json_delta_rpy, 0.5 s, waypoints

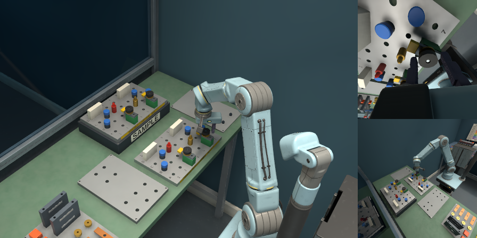R 467 -248 949, 0 0 -100, -78 -62 0, 44. Base. Camera -135 823 2070, 42 -63 -66, -81 -58 4

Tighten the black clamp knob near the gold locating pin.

{"arm": {"position": {"x": -19.7, "y": 8.0, "z": -0.2}, "rotation": {"roll": 0.1, "pitch": 0.1, "yaw": 62.2}}, "base": {"forward": 0.0, "left": 0.6, "turn_left": 0.0}}
